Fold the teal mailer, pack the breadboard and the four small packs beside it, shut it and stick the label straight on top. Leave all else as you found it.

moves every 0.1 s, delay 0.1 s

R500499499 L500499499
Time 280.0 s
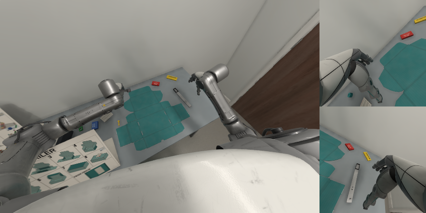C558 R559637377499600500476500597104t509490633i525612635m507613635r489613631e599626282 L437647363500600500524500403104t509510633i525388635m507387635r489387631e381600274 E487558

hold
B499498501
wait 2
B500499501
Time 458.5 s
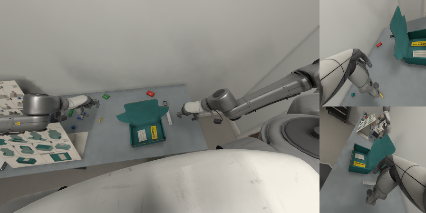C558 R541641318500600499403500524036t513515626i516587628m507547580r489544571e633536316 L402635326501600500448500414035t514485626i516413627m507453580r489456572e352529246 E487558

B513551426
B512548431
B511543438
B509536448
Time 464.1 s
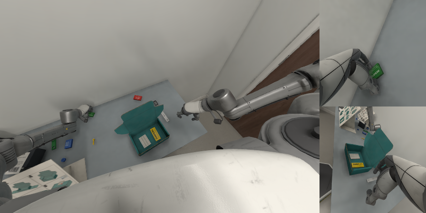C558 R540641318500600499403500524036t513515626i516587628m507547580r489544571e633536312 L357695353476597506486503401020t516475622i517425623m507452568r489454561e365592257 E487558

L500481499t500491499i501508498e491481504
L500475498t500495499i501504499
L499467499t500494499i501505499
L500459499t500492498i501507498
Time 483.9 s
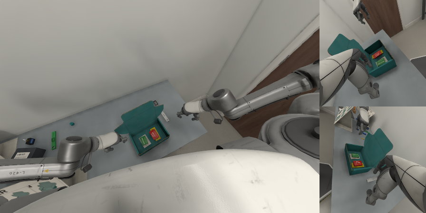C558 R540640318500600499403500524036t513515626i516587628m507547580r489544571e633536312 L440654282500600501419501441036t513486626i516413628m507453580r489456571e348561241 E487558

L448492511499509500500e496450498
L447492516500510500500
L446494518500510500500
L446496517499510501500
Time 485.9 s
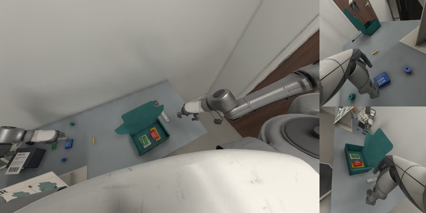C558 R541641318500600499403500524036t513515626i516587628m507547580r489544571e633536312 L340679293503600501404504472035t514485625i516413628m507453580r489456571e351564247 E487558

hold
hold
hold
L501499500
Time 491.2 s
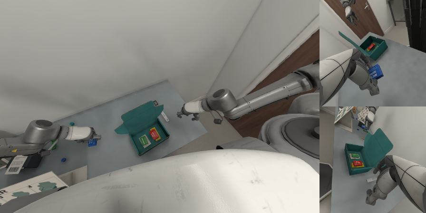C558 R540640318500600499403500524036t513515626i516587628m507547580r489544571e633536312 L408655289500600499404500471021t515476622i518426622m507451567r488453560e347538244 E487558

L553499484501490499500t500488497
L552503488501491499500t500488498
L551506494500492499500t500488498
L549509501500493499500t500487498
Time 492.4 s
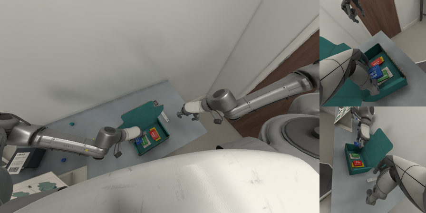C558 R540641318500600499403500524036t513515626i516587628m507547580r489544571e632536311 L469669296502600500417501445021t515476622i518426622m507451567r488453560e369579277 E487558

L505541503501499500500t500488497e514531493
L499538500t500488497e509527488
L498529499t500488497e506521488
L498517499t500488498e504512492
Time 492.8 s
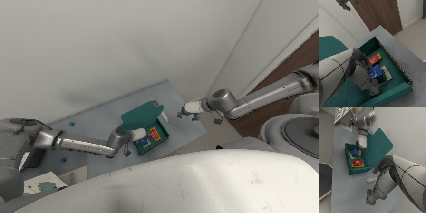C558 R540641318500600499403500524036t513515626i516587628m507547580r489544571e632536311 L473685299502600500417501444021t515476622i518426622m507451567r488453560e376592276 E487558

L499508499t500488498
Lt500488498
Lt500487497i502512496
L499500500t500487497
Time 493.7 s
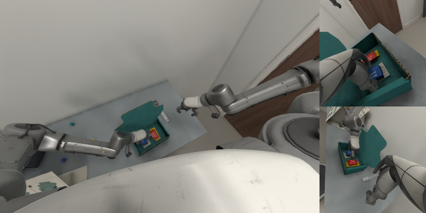C558 R540638328500600499405500532039t513513629i516588629m507547580r489544571e631534313 L472690299502600501417502444023t515478622i517425622m507451567r488453560e376595274 E487558

R497484549501514500500t499497503i500503503 L500489499t500501500
R498484549501513499500t499497503i500502502 L500478499i500498500
R498485549501513499500t499497502i500503502e484486515 L500466499t499505501i499494501m500501502r500501502
R497485549501514500500t500499501e482487516 L500457499t500502501i500498500m500501506r500502505
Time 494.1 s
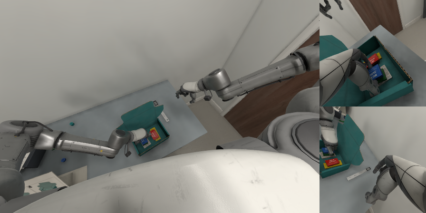C558 R538632349500600498414501550045t512509632i516592633m507547580r489544571e627528317 L473683299502600501417502444026t515479622i517423623m507451568r488453560e375592275 E487558

R497485550501514500500t499497501i500503502 L500451497t499503501i499496501m500501506r500501506
R497485549501513499500t499494501i500505502 L501449496t500502501m500500507r501501506e493462517
R498489534501509499500i500505501 L502448495t499504503i499495504m500500506r501501505e495462517
R499494513 L502447494t499504504m500500505r500501504e495461515
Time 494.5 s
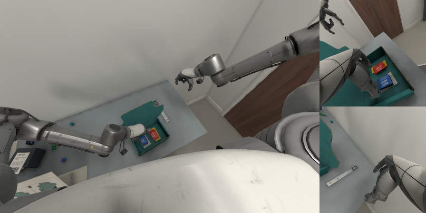C558 R537626370500600498425501566053t511504634i516598636m507547580r489544571e620522323 L473662298502600501417502444032t514483624i516417624m507453576r489455568e372579281 E487558

R500498500501501500500t500499500 L502447494t499502502i500497503e496461513
L502448493t498507504i500495504e497460512
L501464494t498508506i500492507
R500499499501500500500 L501485497t498509506i500491507m500500501
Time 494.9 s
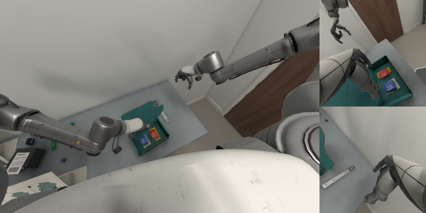C558 R537625371500600499426501567055t511502634i516600636m507547580r489544571e618521324 L474640296502600501417502444042t512489629i516410630m507453580r489456571e369563286 E487558

Li501492504
L499500500
Lt499502500
Li500499500
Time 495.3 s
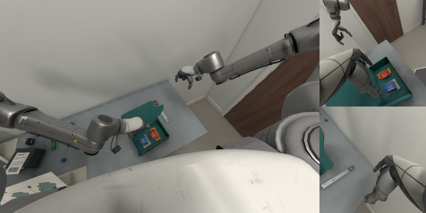C558 R537625371500600499426500567055t511502634i516600635m507547580r489544571e619521323 L474639296502600501417502444053t511496634i516401636m507453580r489456571e370559287 E487558

hold
L499500498
R499499498
hold
hold
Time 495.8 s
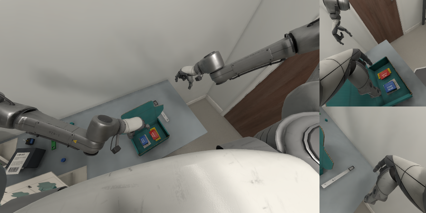C558 R537625371500600500426500567055t511502634i516600635m507547580r489544571e619521323 L474639296502600501417502444055t511498634i516400636m507453580r489456571e369559287 E487558

hold
B497497502
B492489509
B484479517
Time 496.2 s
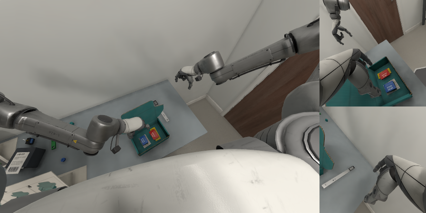C558 R537625371500600499426500567055t511502634i516600636m507547580r489544571e619521323 L474639296502600501417502444055t511498634i516400636m507453580r489456571e370559287 E487558

B477470525
B471461531
B467454537
B464450541
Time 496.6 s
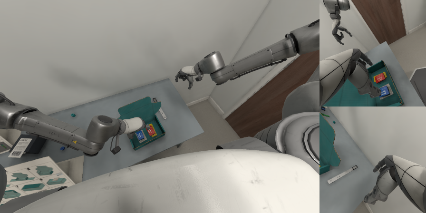C558 R538625371500600500426500567055t511502634i516600635m507547580r489544571e619521323 L475639296502600501417502444055t511498634i516400636m507453580r489456571e369560290 E487558

B462448543
B462447543
B463448542
B466453539
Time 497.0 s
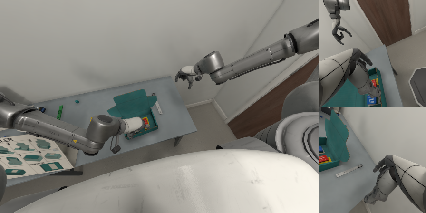C558 R537625371500600500426500567055t511502634i516600635m507547580r489544571e617521323 L474639296502600501417502444055t511498634i516400636m507453580r489456571e368560290 E487558

B470459534
L498500499 B475466527
B481475520
B489486512
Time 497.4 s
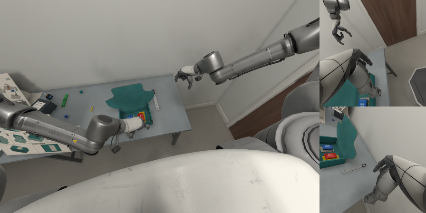C558 R536625372499600500426500567055t511502634i516600635m507547580r489544571e616521324 L473639296501600501417502444055t511498634i516400636m507453580r489456571e367559289 E487558

hold
hold
hold
hold
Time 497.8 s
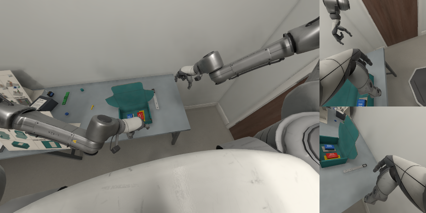C558 R537625372500600499426500567055t511502634i516600635m507547580r489544571e618521324 L474639296502600501417502444055t511498634i516400636m507453580r489456571e369559286 E487558

hold
hold
hold
hold
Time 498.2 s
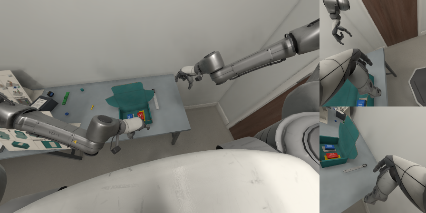C558 R537625371499600500426500567055t511502634i516600635m507547580r489544571e618521324 L474639296502600501417502444055t511498634i516400636m507453580r489456571e369560287 E487558

hold
R499500499 L499500499
R500504498e498505502 L500504498e500504500
R500510498e498512502 L500511498e500510500
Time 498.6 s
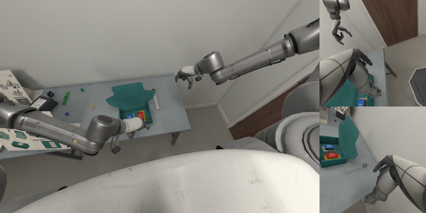C558 R537625371500600499426500567055t511502634i516600635m507547580r489544571e619521323 L474639296502600501417502444055t511498634i516400636m507453580r489456571e370560287 E487558

R500517498e498519502 L500517498e500516500
R499522499e498523502 L500522499e500521499
R499524499e498525503 L499525499e500523499
R499521499e498523502 L499522499e500521500
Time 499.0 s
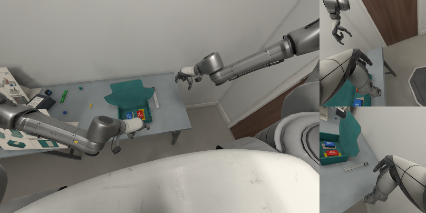C558 R537627371500600499426500567055t511502634i516600635m507547580r489544571e619521324 L474640296502600501417502444055t511498634i516400636m507453580r489456571e369560287 E487558

R500519499e499521501 L500519499e500520500
R500519498e498521501 L500519498e500519500
R500520498e498521502 L500520498e500519500
R499518499e498520502 L500519499e500518500
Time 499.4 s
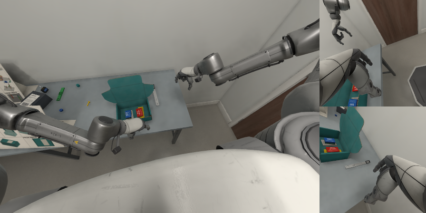C558 R537627371500600500426500567055t511502634i516600635m507547580r489544571e619522324 L474641296502600501417502444055t511498634i516400636m507453580r489456571e369560286 E487558

R499516499e498519502 L500517499e500517500
R499516499e498517502 L499516499e500516501
R500518498e498520501 L499519499e500518501
R500521498e498523501 L499522499e500521501
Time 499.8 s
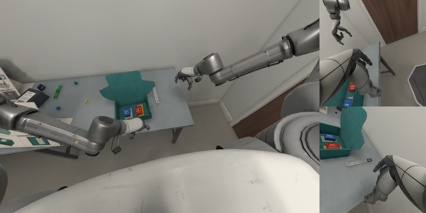C558 R537627371500600500426500567055t511502634i516600635m507547580r489544571e619522324 L474640296502600501417502444055t511498634i516400636m507453580r489456571e370560286 E487558

R500522499e498523502 L500522499e500522500
R499521499e498522502 L500521499e500520500
R499517499e498519501 L500517498e500517501
R500511499e498513500 L500511498e500511502
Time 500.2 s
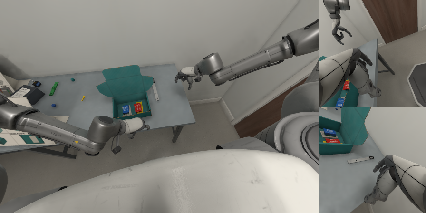C558 R537627371500600499426500567055t511502634i516600635m507547580r489544571e619522324 L474641296502600501417502444055t511498634i516400636m507453580r489456571e369560286 E487558

hold
hold
L499500499
hold
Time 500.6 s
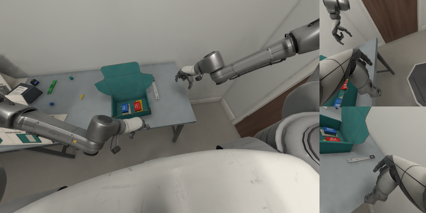C558 R537625371500600500426500567055t511502634i516600635m507547580r489544571e619521323 L474639296502600501417502444055t511498634i516400636m507453580r489456571e370559287 E487558

R499500499
hold
Re503508499
Re510516495
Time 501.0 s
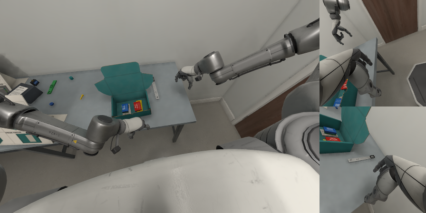C558 R537625371500600500426500567055t511502634i516600635m507547580r489544571e619521324 L474639296502600501417502444055t511498634i516400636m507453580r489456571e369560287 E487558

Re511522494
Re511522494
Re511525493
Re512525492
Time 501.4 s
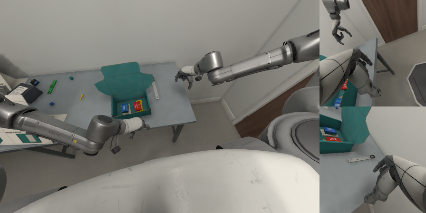C558 R537625371500600499426500567055t511502634i516600635m507547580r489544571e623529321 L474639296502600501417502444055t511498634i516400636m507453580r489456571e369560287 E487558

Re511526492
Re508528493
Re507530493
Re507533491
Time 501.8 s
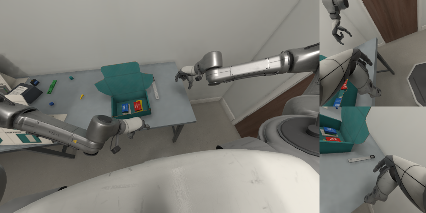C558 R537625371500600499426500567055t511502634i516600635m507547580r489544571e628540317 L474639296502600501417502444055t511498634i516400636m507453580r489456571e369560287 E487558

Re506534491
Re505536490
Re502541490
Re499542490
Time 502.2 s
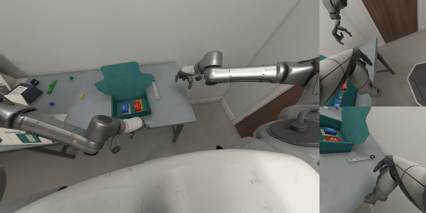C558 R537625371499600499426500567055t511502634i516600635m507547580r489544571e631553313 L474639296502600501417502444055t511498634i516400636m507453580r489456571e369559287 E487558

R499499499e497545489
Re493550488
Re488553488
Re483555487
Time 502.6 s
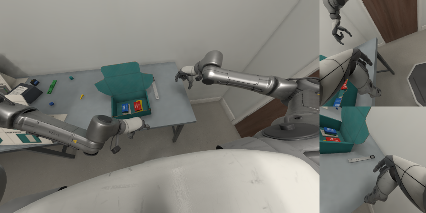C558 R537625371499600499426500567055t511502634i516600635m507547580r489544571e630572307 L474639296502600501417502444055t511498634i516400636m507453580r489456571e369559287 E487558

Re477557487
Re470558488
Re475541492
hold
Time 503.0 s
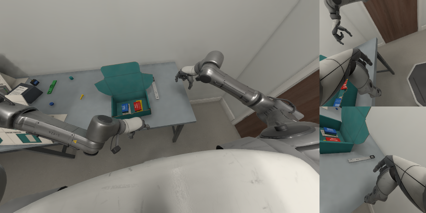C558 R537625371499600499426500567055t511502634i516600635m507547580r489544571e622595301 L474639296502600501417502444055t511498634i516400636m507453580r489456571e369559287 E487558

hold
R499499499
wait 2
Rt500498500i501503500m500500505r500499501
Rt499494500i504507500m499503523r500498516
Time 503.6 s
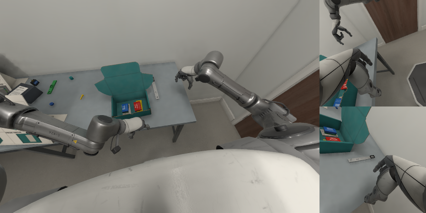C558 R537625371500600499426500567055t511502634i516600635m507547580r489544571e619600300 L474639296502600501417502444055t511498634i516400636m507453580r489456571e369560287 E487558

Rt498491500i507510500m498527546r498512543
Rt499491499i507506500m499553546r497545555
Rt499494499i504504499m501552526r499569538
Rm502531506r501554513
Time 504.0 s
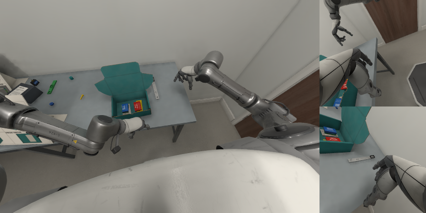C558 R537625371500600499426500567083t509493634i523610635m505575629r487558619e619600300 L474639296502600501417502444055t511498634i516400636m507453580r489456571e369560287 E487558

Rm501518500r502522499
Rr501507498
hold
Rr500503500 Li500499500
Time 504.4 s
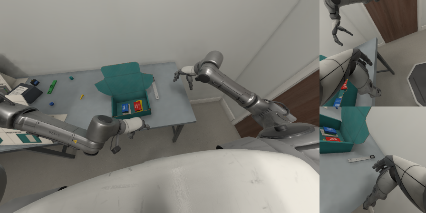C558 R537625371500600500426500567104t509490633i524612635m506612636r488610631e619600300 L474639296502600501417502444055t511498634i516400636m507453580r489456571e369560287 E487558

Lt499503500i502496500m499500512r500502506
Lt499507500i505492500m498491533r500500526
Lt498510500i507491500m499460549r499471553
Lt499509499i506493499m500444539r498441551
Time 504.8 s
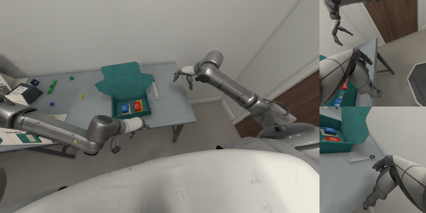C558 R537625371500600500426500567104t509490633i524612635m506613636r488613631e619600300 L474639296502600501417502444062t510502634i519395636m506452597r489459582e369560287 E487558

Lm502455517r499442528
Lm501476502r501465505
Lm501487499r502484499
Lm500492500r501490499
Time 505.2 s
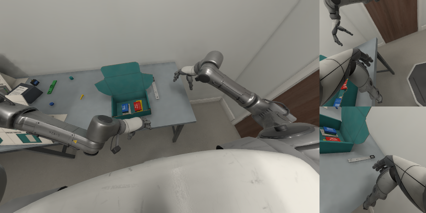C558 R537625371500600500426500567104t509490633i524612635m506613636r488613631e619600300 L474639296502600501417502444102t509510633i525388635m506395635r487397632e369560287 E487558

hold
R499499499500500501500t501504501i500497501m500498500r500499500 L499499500t500497501i500504501m500502500r500500499
R491494500500500507500m500499500r500497500 L495497506500497500500t500496501i500503501m500501500r500505500
R482489501500501514500t500509502i500494502m500498500r500493500 L490494513500495500500t500489503i500507502m500502501r500507500
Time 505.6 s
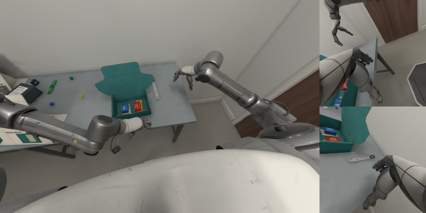C558 R537625371499600499426500567104t509491633i524611635m506613636r488613631e619600300 L474639296502600501417502444104t509510633i525389635m506388635r489388631e369559287 E487558

R478486502500501518500t500503500i501497500m500498500r500498500 L487492516500493500500t500498500i500503500m500502500r500501500
R477486503500501519500t501503500i501496500m500495500r500497500 L487492517500493500500t500498499i500504499m500506499r500502500
R477486503500501519500t500501499i500498499r500495500 L487492517500493500500t501497499i500505499m500508500r500505500
R477487502500501519500t500503500i500497500m500495500 L487493517500493500500t501492500i500508500m500510500r500509500
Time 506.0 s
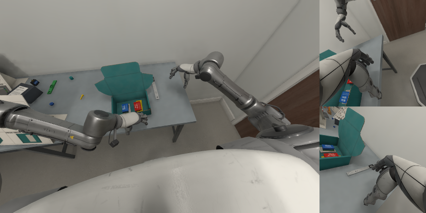C558 R528620373476597499429483568094t510497634i525605636m506609636r489608631e616605298 L469636303502600501423502436093t510503634i525396636m506392635r489393631e366555284 E487558

R478487502500501519500t501503500i500496500m500496500r500495500e483521493 L487493517501493500500t502490500i500510500m500510500r500510500
R478488502500501519500t501504500i500496500m500495500r500495500 L487493517501493500500t502490500i500505500m500511500r500510500
R477488502500501518500i500497500m500493500r500495500 L487493517500493501500t502490500i500505500m500510500r500511500e496485498
R476488502500502518500t501504500i500496500r500495500 L487493517500493501500t502490500i500506500m500510500r500510500e498486499
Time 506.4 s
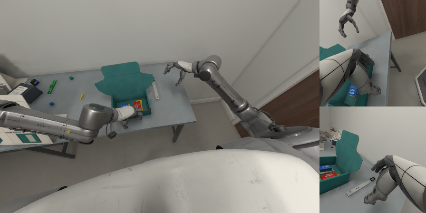C558 R517614374450587499437465569084t510501634i525600636m506603636r489601631e610612295 L464633310502600501430502429071t512492634i525406636m506405635r489405631e364550281 E487558

R476489502500502519500t501504500m500495500r500495500 L487494518500493500500t502490500i500509500m500510500r500510500e498488498
R477489502500501519500t501505500i500496500m500494500r500495500 L487496518500493500500t501491500i500509500m500505500r500505500
R477489502500501519500t501507500i500494500r500495500 L488497517500493500500t501491500i500510500m500505500r500505500
R477489501500501519500t501505500i500491500m500495500r500495500 L488498517500493500500t501492500i500510500m500506500r500506500
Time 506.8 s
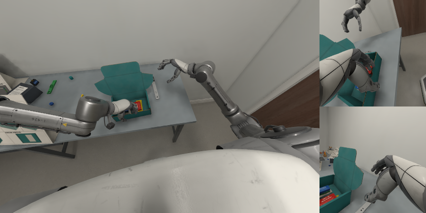C558 R506609375429571500450450571073t511506634i525596636m506595636r489594631e601620293 L458631318501600500437501422047t514480634i525415636m506417635r489417631e363545281 E487558

R476490501500501519500t501504500i500491500m500495500r500495500 L487498517501493501500t501491500i500511500m500509500r500509500
R475490501500501519500t501504500i500496500m500495500r500495500 L487499518501493501500t501497500i500506500m500510500r500510500
R474491500500502519500t501504500i500497500m500495500 L486500519500492500500t501496500i500506500m500511500r500510500
R474492500500502519500t501504500 L484502521500491500500t501497500i500506500m500505500r500505500
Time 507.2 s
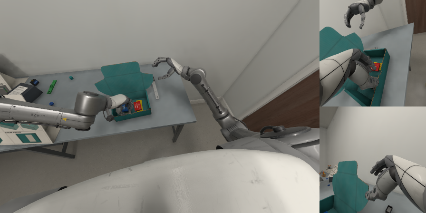C558 R495604376412548500466439571059t512513634i525586636m506589636r489588631e591626290 L453631326501600501446501416027t515471634i525428636m506427635r489427631e362544279 E487558

R474493500500501518500t500505500i500496500e483507496 L479504529500488500500t501496500i500506500m500505500r500505500e501498502
R476493500500501518500t500500501i500500499e470509496 L474506537500486501500t501496500i500505500e503498504
R485495500500501512500t500500501i500501500 L481504527501490501500t501496500e502501503
Rt500499500 L492501510t500495499i500504499m500502499e501501501
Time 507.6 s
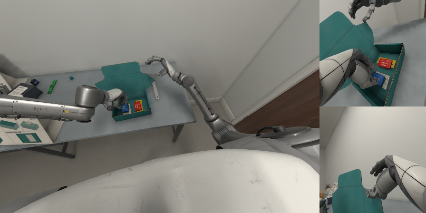C558 R484600377403523502485432572051t513517634i525583635m506586636r489586631e580631287 L444633339501600500461500408016t516467634i525435636m506435636r489434632e362543280 E487558

R500498499t500501499 L499498500501499500500t501491498i499505498m500503499
Lt500499500i500499500m500499500
L501502498m500499501
R501499499499500500500 L503519498t499504501
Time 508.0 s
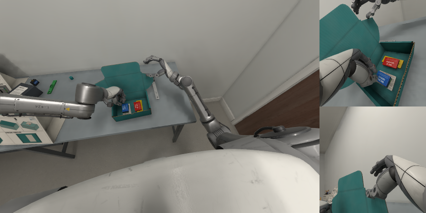C558 R482599377402519502488432572052t513517634i525585636m506586636r489586631e577632286 L442633341501600500464501407005t517460633i524439635m506437635r489435631e362543280 E487558

R502499499498500500500 L504537498
R502499499498500500500 L503539497
L502530497
L501516498e504511503
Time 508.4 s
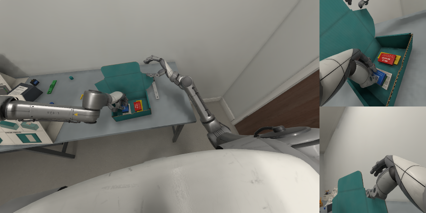C558 R483599377402519502488433574052t513517634i525585636m506586636r489586631e577632286 L443645341500600500464500407011t516463634i525436635m506436636r489435631e364554280 E487558

L500513497e503506503
Lm500499500e502508501
Lt500501501
Lm501498500
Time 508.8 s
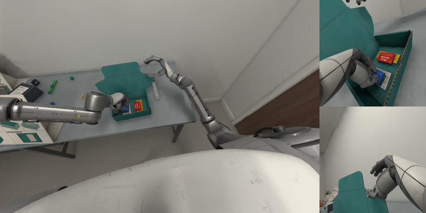C558 R482599378402519502488433574052t513517634i525585636m506586636r489586631e577632287 L443646342500600501464501407010t516463634i525436635m506436635r489435631e364555282 E487558

L500510497i501499500
L499508497m500499500
L500507498t500502501
L500507498i500499501m500501501
